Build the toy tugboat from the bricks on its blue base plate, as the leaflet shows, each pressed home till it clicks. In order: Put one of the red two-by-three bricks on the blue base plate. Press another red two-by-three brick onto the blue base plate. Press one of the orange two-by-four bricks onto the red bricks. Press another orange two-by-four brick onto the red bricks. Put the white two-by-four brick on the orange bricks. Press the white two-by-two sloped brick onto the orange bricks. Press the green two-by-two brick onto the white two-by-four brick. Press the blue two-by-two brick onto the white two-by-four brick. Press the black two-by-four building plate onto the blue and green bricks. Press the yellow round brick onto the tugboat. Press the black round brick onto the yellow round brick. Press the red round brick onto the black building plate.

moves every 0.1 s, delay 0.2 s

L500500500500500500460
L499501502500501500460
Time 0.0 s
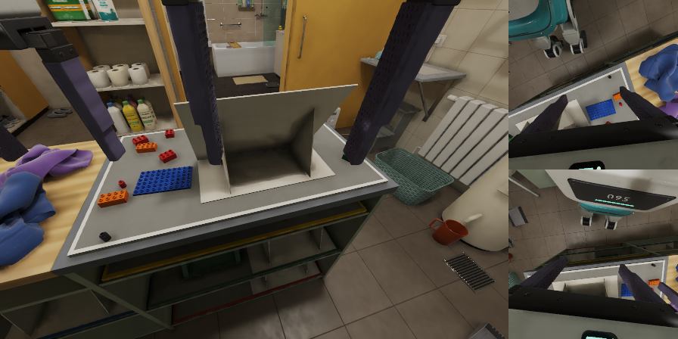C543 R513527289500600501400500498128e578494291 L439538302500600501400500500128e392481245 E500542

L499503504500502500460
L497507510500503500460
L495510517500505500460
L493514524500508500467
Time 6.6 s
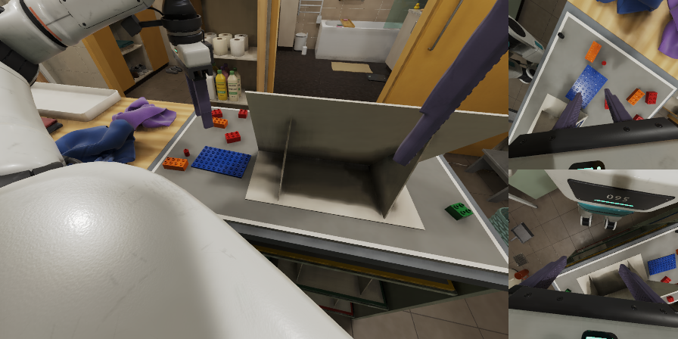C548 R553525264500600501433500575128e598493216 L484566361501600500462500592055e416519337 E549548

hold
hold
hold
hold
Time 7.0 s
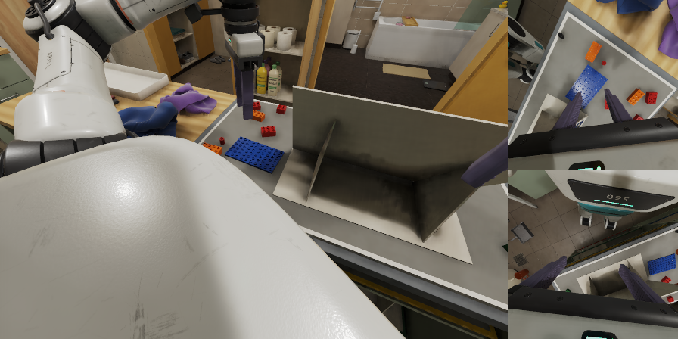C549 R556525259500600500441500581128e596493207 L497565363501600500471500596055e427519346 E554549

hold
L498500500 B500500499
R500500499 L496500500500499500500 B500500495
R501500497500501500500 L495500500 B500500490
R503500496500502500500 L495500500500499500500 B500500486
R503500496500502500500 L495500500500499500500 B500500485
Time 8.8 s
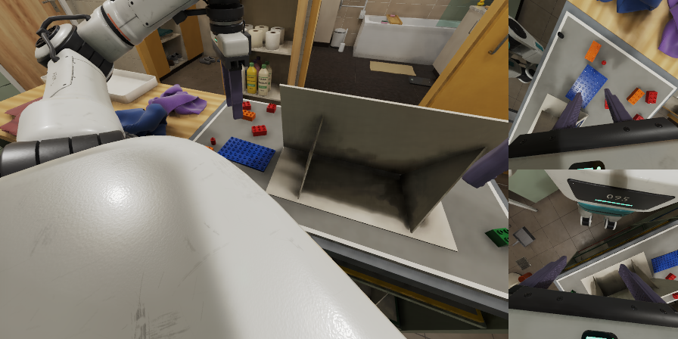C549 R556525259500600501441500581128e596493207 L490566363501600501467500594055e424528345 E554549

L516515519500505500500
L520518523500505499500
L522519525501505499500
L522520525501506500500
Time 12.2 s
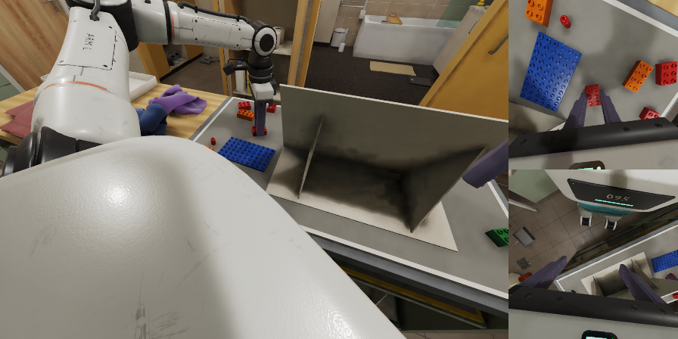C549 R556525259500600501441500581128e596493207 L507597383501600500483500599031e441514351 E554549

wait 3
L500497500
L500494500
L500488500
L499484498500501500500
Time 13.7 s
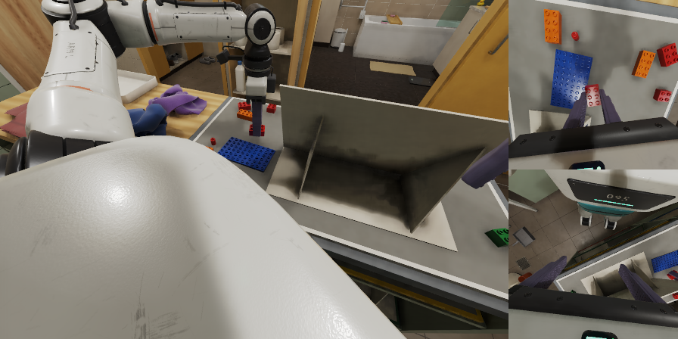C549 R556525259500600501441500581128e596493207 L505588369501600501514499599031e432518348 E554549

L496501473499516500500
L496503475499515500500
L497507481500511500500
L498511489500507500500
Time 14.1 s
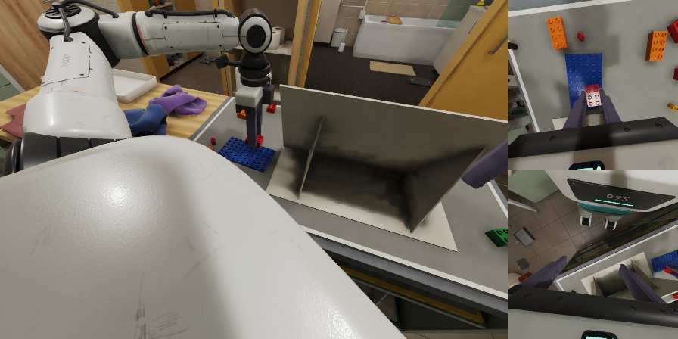C549 R556525259500600501441500581128e596493207 L503589358501600500537499593031e428523347 E554549

L499511495
L500508498
hold
hold
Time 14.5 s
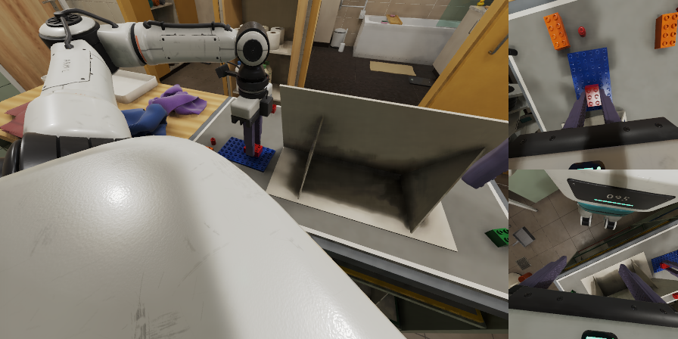C549 R556525259500600501441500581128e596493207 L502593354501600500543499590031e428524347 E554549

hold
L500502502
L499504502
L499503501
hold
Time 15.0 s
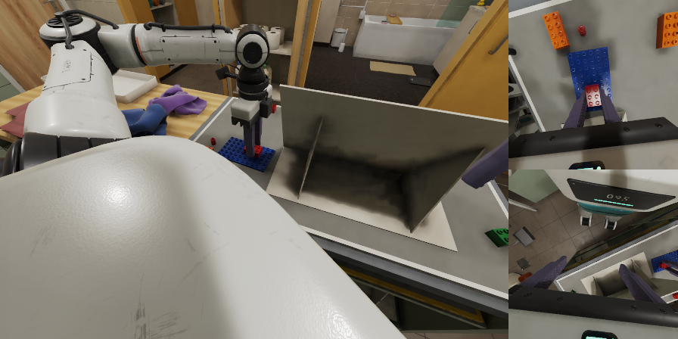C549 R556525259500600501441500581128e596493207 L502593355501600500543499590031e428525347 E554549

hold
L501501500
hold
L500502500
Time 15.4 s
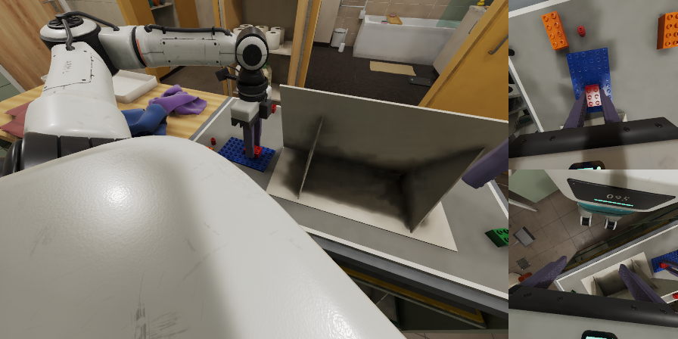C549 R556525259500600501441500581128e596493207 L502594355501600500543499590031e428525347 E554549

L500503500
L500504500
L500505500
L499507500
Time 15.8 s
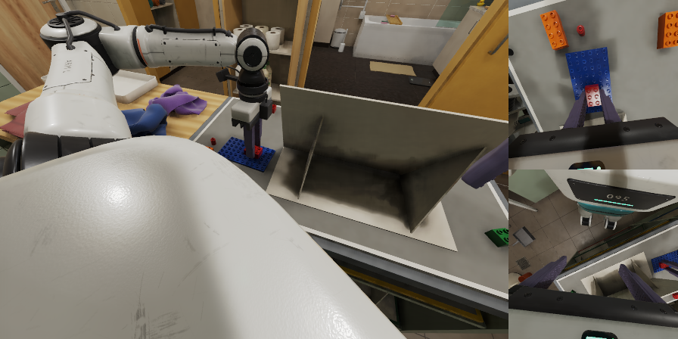C549 R556525259500600501441500581128e596493207 L503595355501600500543499590031e428525347 E554549

L499508500
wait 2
L500506500
L500504500
L500502500
L499501500
hold
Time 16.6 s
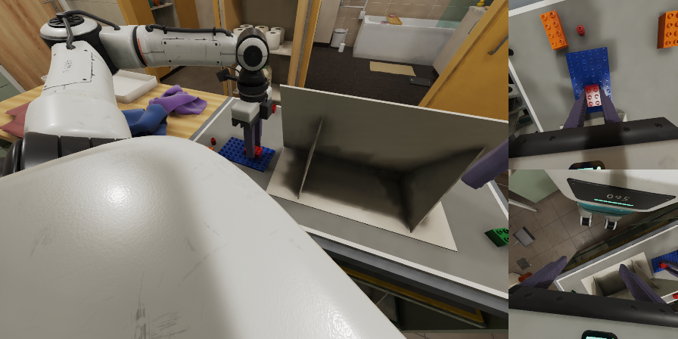C549 R556525259500600501441500581128e596493207 L502595355501600500543499590031e428525347 E554549

hold
L500500500
hold
L500499500
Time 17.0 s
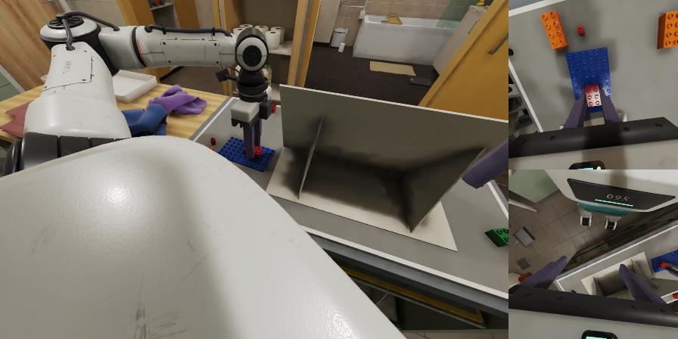C549 R556525259500600501441500581128e596493207 L502595355502600500543499590031e427525347 E554549

hold
L500501500
L500502500
L500503499
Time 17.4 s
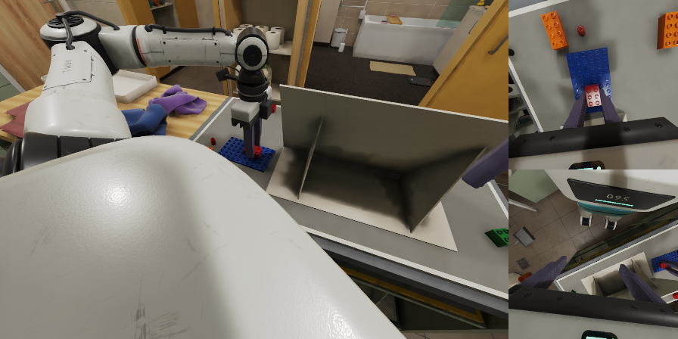C549 R556525259500600501441500581128e596493207 L502594355501600500543499590031e427525347 E554549

hold
hold
L499504500
L499505500
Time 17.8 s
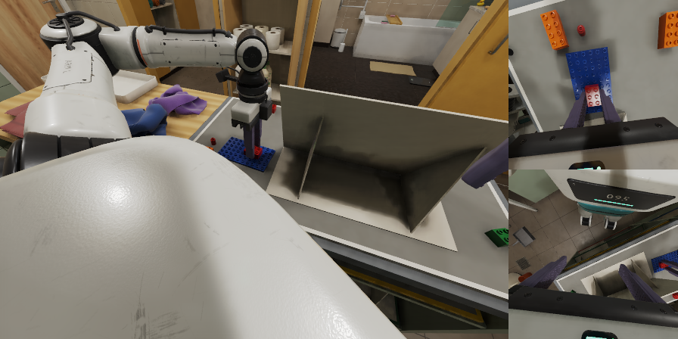C549 R556525259500600501441500581128e596493207 L502595355501600501543499590031e428525347 E554549

L499506500
L500508500
L499509500
hold
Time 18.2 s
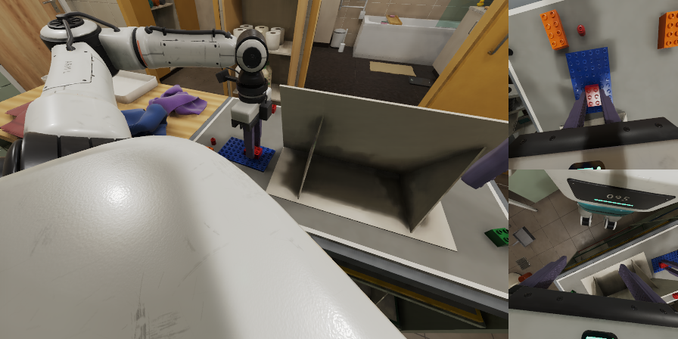C549 R556525259500600501441500581128e596493207 L502595355501600501543499590031e428525347 E554549

L499507500
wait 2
L499505500
L499503500
L499501500
L499500500
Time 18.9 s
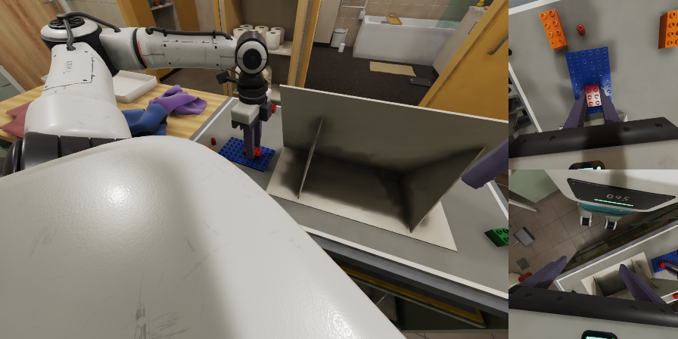C549 R556525259500600501441500581128e596493207 L502596355502600501543499590031e427525347 E554549

L500499500
L500498500
L500498500
hold
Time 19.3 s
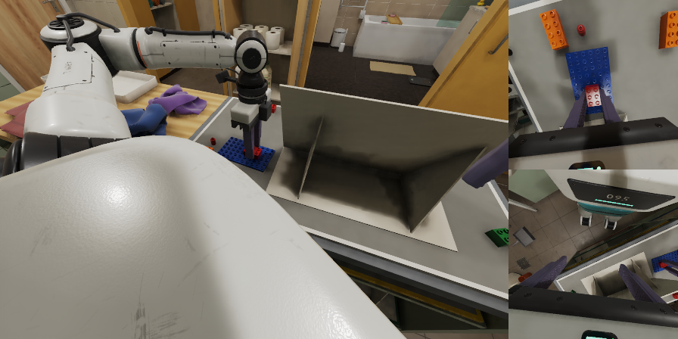C549 R556525259500600501441500581128e596493207 L502595355501600500543499590031e427525347 E554549

hold
L500501500
L500502500500500500514
L500502500
hold
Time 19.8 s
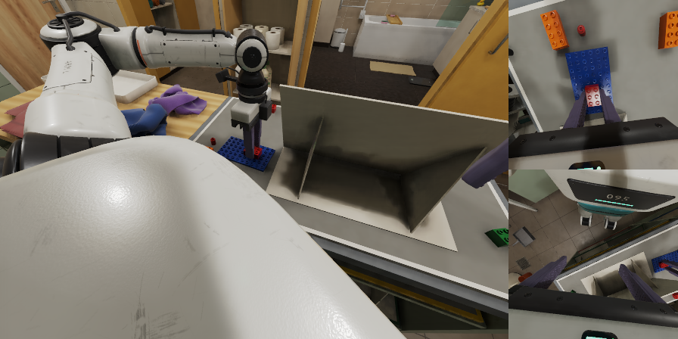C549 R556525259500600501441500581128e596493207 L502595355501600500543499590031e427525347 E554549

hold
hold
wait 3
L500496500
L500491500
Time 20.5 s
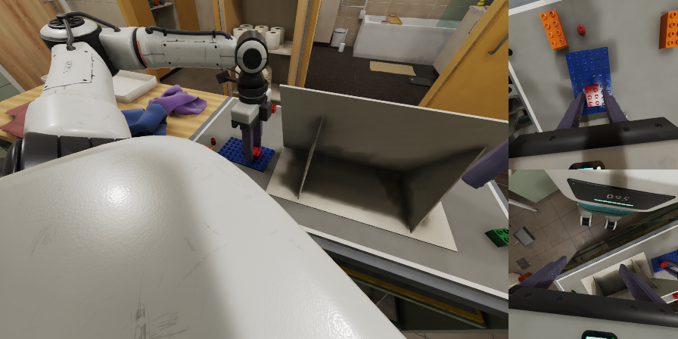C549 R556525259500600501441500581128e596493207 L502596355501600500543499590045e427525347 E554549

L500483500
L500478503500499500500
L498479516500496500500
L496483531500492500500
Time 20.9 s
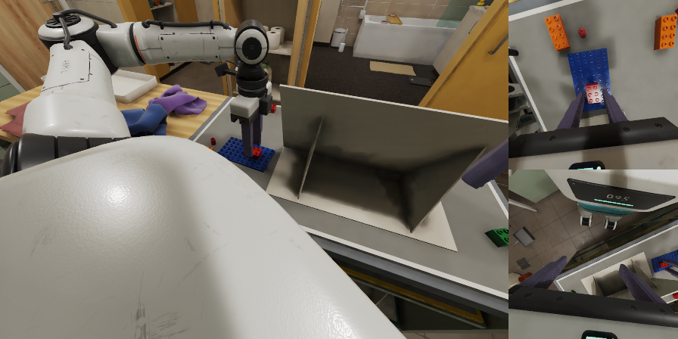C549 R556525259500600501441500581128e596493207 L502589355501600500542499591045e427524347 E554549

L495491540500489500500
L495497543500488501500e507493503
L494500544500489501500
L494501545500489500500
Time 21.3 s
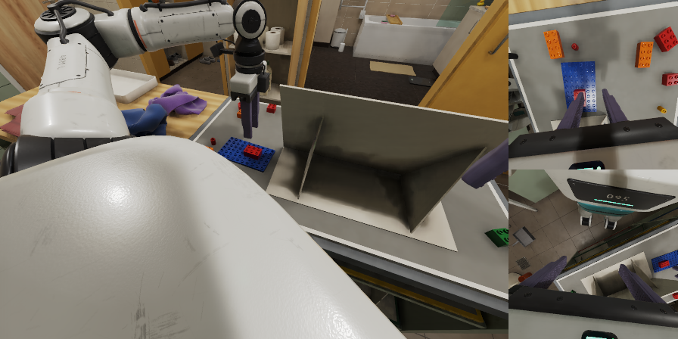C549 R556525259500600501441500581128e596493207 L500584369501600500531500595045e428522347 E554549

L494500545501488500500
L493500544501488500500
L493500544501488500500
L494501544501488500500
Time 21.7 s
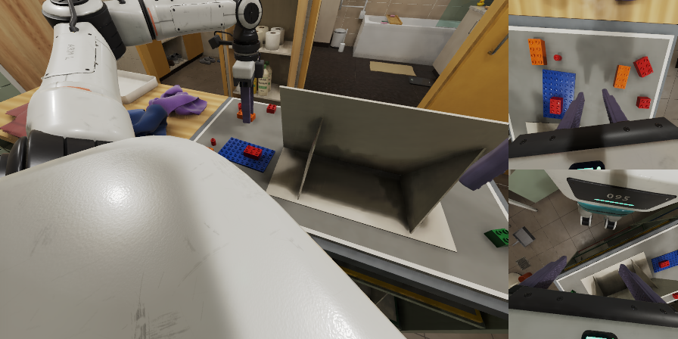C549 R556526259500600501441500581128e596493207 L497585390501600499511501599045e435517349 E554549

L494500545501488500500
L494499545501489500500
L495500543502489500500
L496502541501489500500
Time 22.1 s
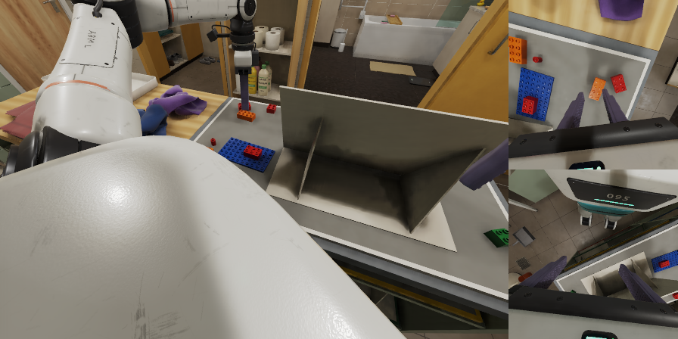C549 R556526259500600501441500581128e596493207 L494584410501600499493501600045e447512352 E554549

L497508532501492500500
L498514521501495500500
L498515511501497501500
L500511505
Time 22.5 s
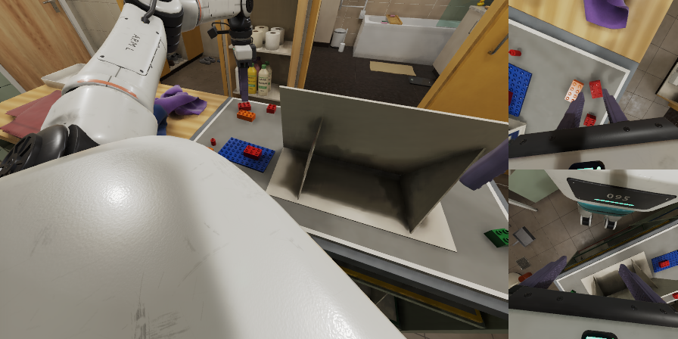C549 R556526259500600501441500581128e596493207 L493588423502600500481501598045e462516355 E554549

L501506501501500500500
L500502500
hold
hold
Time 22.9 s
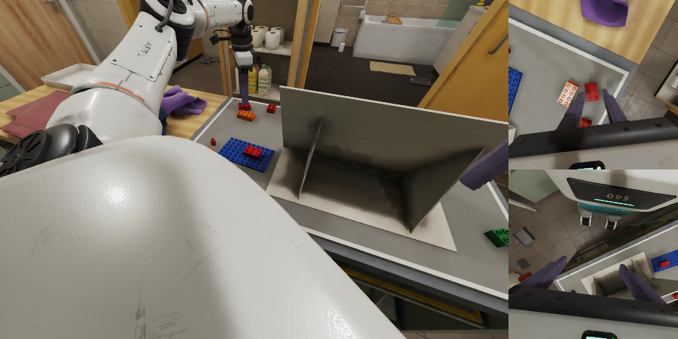C549 R556526259500600501441500581128e596493207 L493591424501600500480500598045e464518355 E554549

L500503499500499500500
L501506497500498500500
L501509498500498500500
L500510500
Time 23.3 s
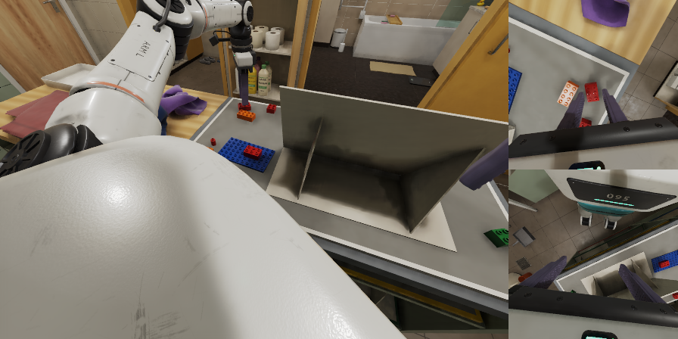C549 R556526259500600501441500581128e596493207 L493592424501600501479500598045e463518355 E554549

L500511500
L500510500
L500507500
L500505500
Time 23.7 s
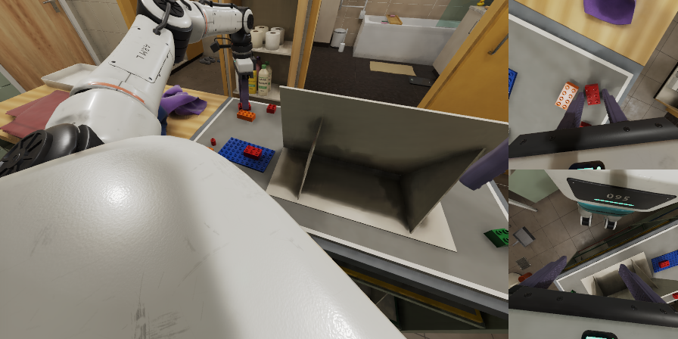C549 R556526259500600501441500581128e596493207 L493596424501600500478500598045e462519355 E554549

hold
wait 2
L501500500500500500460
L501500500500500500460
L500500500500500500460
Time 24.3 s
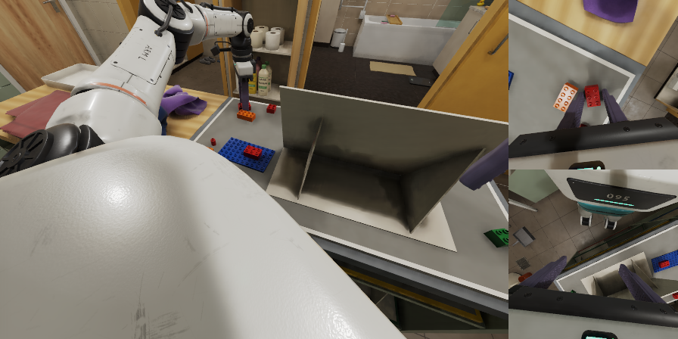C549 R556526259500600501441500581128e596493207 L493598424501600501478500598045e463520355 E554549

hold
hold
L500500500500500500469
hold
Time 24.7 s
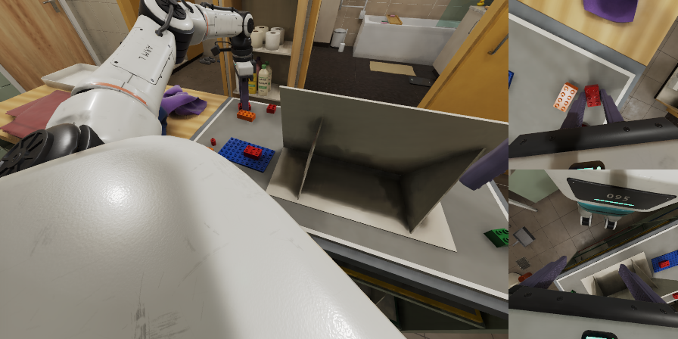C549 R556526259500600501441500581128e596493207 L493598424501600501478500598031e463520355 E554549

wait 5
L500497500
L500492500
L500485500
L500480498500501500500
L500478490500503500500
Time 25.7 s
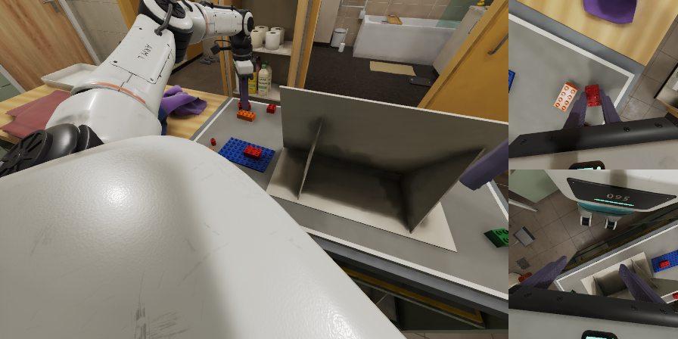C549 R556526259500600501441500581128e596493207 L493596424501600501478500597031e463519355 E554549

L498479480500506500500
L497487471500508500500
L497496465499510500500
L497501463499511500500e466499491
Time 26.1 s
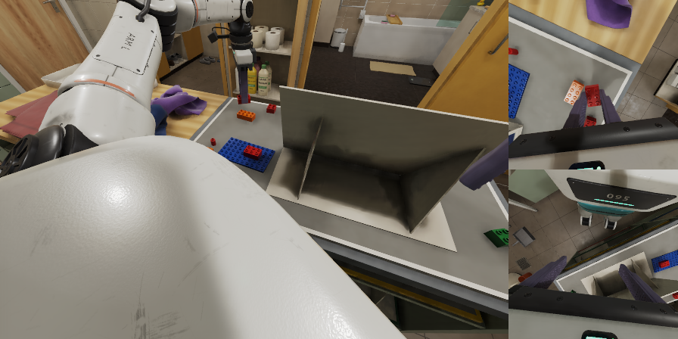C549 R556526259500600501441500581128e596493207 L492586418501600502484499599031e451512352 E554549

L497502462499512500500
L498501462499512501500
L498500462499511501500
L497500462498511500500
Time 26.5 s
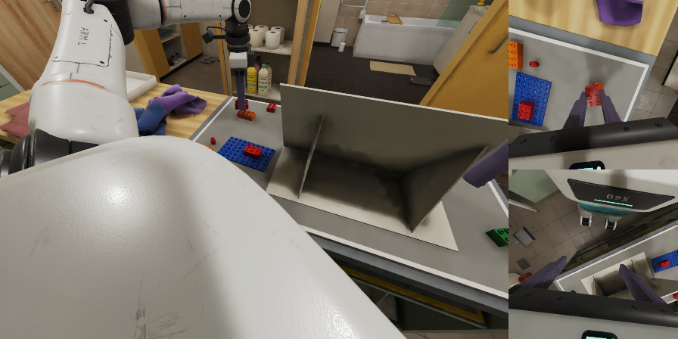C549 R556525259500600501441500581128e596492207 L492585402502600502501498600031e436513348 E554549

L497500462498512500500
L497500463499511501500
L497500463499511501500
L496500462499511501500
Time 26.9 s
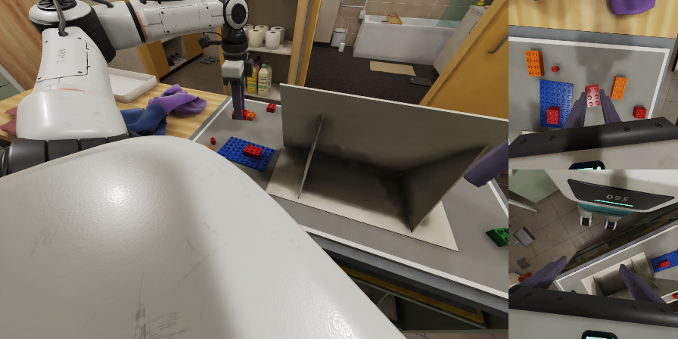C549 R556525259500600501441500581128e596493207 L491585385502600501519499598031e426524346 E554549

L496501462499511501500e492538495
L497504463499511500500e494532494
L497507466499511500500
L498513477499507501500
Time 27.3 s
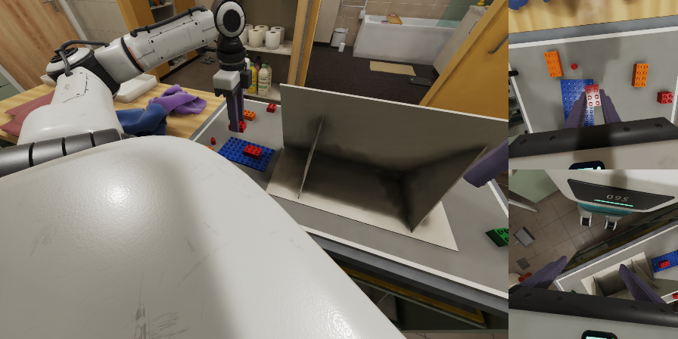C549 R556525259500600501441500581128e596493207 L490586371501600501533498595031e422538344 E554549

L501517489
L502516496
L502510499499501500500
L501505499
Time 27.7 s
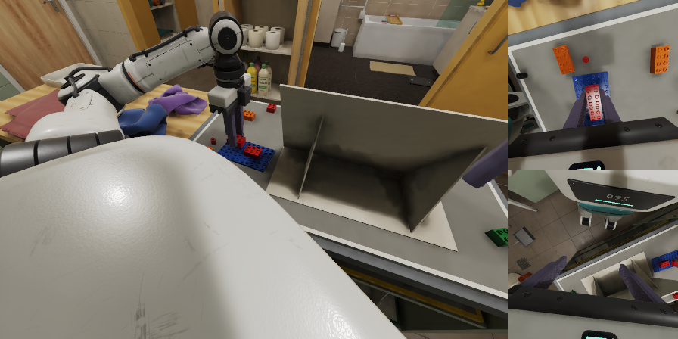C549 R556525259500600501441500581128e596493207 L490591361501600501542499591031e421546342 E554549

L500501500500500500500
L500500500
hold
hold
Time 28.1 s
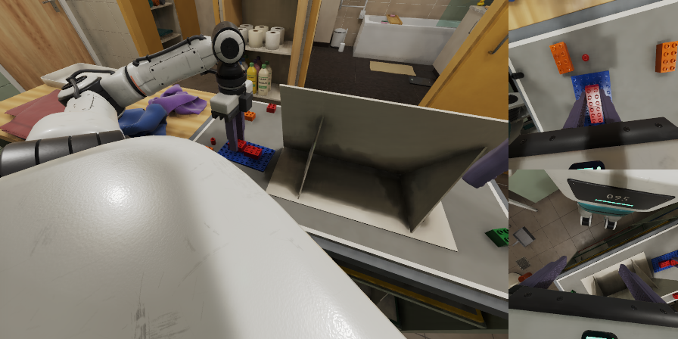C549 R556525259500600501441500581128e596493207 L490593361501600500543500590031e421547342 E554549

L501501499
L502502498
L503502498500499500500
L503502499
hold
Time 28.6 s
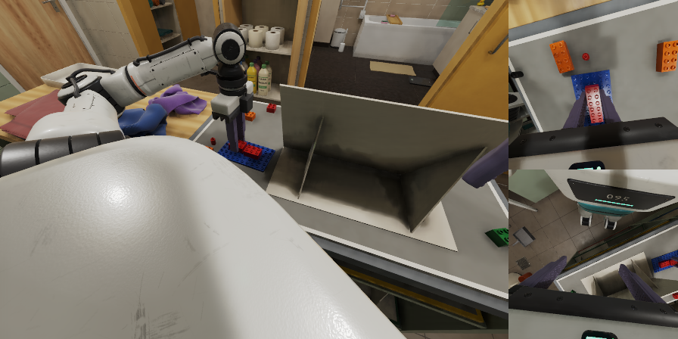C549 R556525259500600501441500581128e596493207 L491594360501600500543500590031e421546342 E554549

hold
hold
L500500499
hold
L500501500
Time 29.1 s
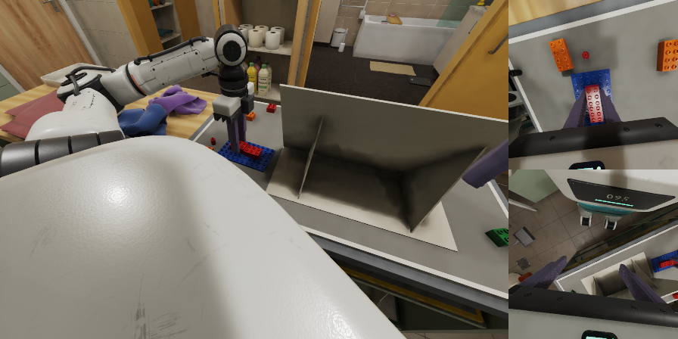C549 R556525259500600501441500581128e596493207 L491594360501600500542500591031e421545342 E554549

L500502500
L500503500
L500503500
L500505500
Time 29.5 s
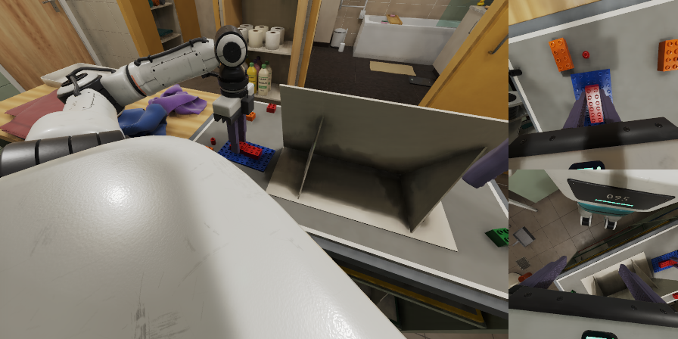C549 R556525259500600501441500581128e596493207 L491595360501600500542500591031e421546342 E554549

L499507500
L499509500
L499510500
hold
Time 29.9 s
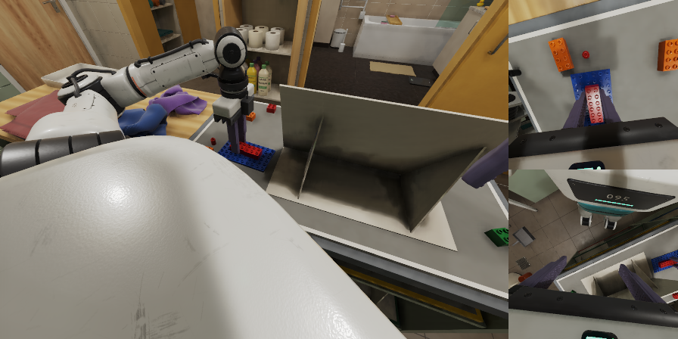C549 R556525259500600501441500581128e596493207 L491595360501600501542499591031e421547342 E554549

hold
L500505500
L500504500
L500502500
L500500499
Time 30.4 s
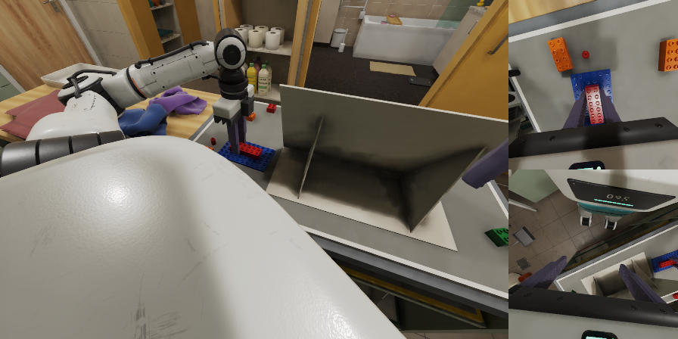C549 R556525259500600501441500581128e596493207 L491596360501600500542499591031e421547342 E554549

L500499500
L500498500
hold
hold
hold
